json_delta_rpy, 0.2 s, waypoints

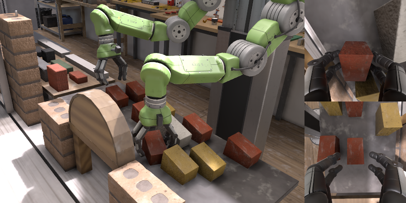R 373 -303 103, 0 26 -97, 100 0 0, 69, tips 18 -43 147, 18 42 146, -18 42 146, -18 -42 147. L 476 90 31, 0 0 -100, -92 38 0, 69, tips 18 43 146, 18 -43 146, -18 -43 146, -18 43 147. Base. Camera 958 644 550, -58 -69 -44, -77 64 3

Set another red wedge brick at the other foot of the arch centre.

{"right": {"position": {"x": 0.3, "y": 0.3, "z": 0.0}, "thumb": {"thumb_x": 0.0, "thumb_y": 0.8, "thumb_z": -0.1}, "index": {"index_x": 0.0, "index_y": -0.6, "index_z": -0.1}, "middle": {"middle_x": 0.0, "middle_y": -0.6, "middle_z": -0.1}, "ring": {"ring_x": 0.0, "ring_y": 0.2, "ring_z": -0.2}}, "left": {"position": {"x": 0.0, "y": 0.1, "z": 0.1}, "rotation": {"roll": 0.0, "pitch": 0.0, "yaw": -0.5}, "grip": 0.42, "thumb": {"thumb_x": 0.0, "thumb_y": -10.2, "thumb_z": 0.0}, "index": {"index_x": 0.0, "index_y": 10.0, "index_z": 0.0}, "middle": {"middle_x": 0.0, "middle_y": 10.0, "middle_z": 0.0}, "ring": {"ring_x": 0.0, "ring_y": -10.0, "ring_z": 0.0}}, "base": {"forward": -0.3, "left": 0.1, "turn_left": 0.0}}
